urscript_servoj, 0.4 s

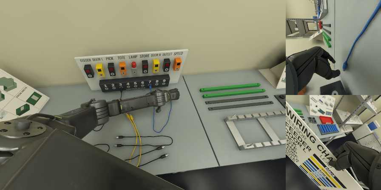R joints 41 113 -44 66 109 -71 -7, 288 -727 1273, -16 11 -98, 83 -52 -19, 0, tips 12 34 104, 17 44 105, 3 43 104, -10 41 102, -23 41 92. L joints 36 19 -63 73 0 -27 -12, 613 40 895, 70 23 -67, -35 94 -3, 14, tips 13 -21 104, 13 -58 105, 6 -37 62, -8 -34 55, -18 -33 50. Torso joints 874. Base. Head 23 54. Camera 120 25 1534, 53 23 -81, 39 -92 0
servoj([0.7200, 1.9741, -0.7650, 1.1516, 1.9083, -1.2371, -0.1238]) # right
rq_move(255) # right
set_thumb([0.012, 0.034, 0.104]) # right
set_index([0.017, 0.044, 0.105]) # right
set_middle([0.003, 0.043, 0.104]) # right
set_ring([-0.010, 0.041, 0.102]) # right
set_little([-0.023, 0.041, 0.092]) # right
servoj([0.6226, 0.3316, -1.0976, 1.2752, 0.0063, -0.4760, -0.2049]) # left
rq_move(212) # left
set_thumb([0.013, -0.021, 0.104]) # left
set_index([0.013, -0.058, 0.105]) # left
set_middle([0.006, -0.037, 0.062]) # left
set_ring([-0.008, -0.034, 0.055]) # left
set_little([-0.018, -0.033, 0.050]) # left
set_torso([0.874])
set_base([0.000, 0.000, 0.0000])
set_head([0.4005, 0.9509])

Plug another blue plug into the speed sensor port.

servoj([0.7198, 1.9760, -0.7634, 1.1531, 1.9085, -1.2386, -0.1230]) # right
set_thumb([0.013, 0.064, 0.087]) # right
set_index([0.016, 0.022, 0.093]) # right
set_middle([0.004, 0.036, 0.101]) # right
set_ring([-0.009, 0.036, 0.100]) # right
servoj([0.6027, 0.2636, -1.0683, 1.1026, -0.0653, -0.3594, -0.1910]) # left
rq_move(213) # left
set_thumb([0.013, -0.020, 0.104]) # left
set_little([-0.018, -0.033, 0.049]) # left
set_base([0.000, 0.000, -0.0002])
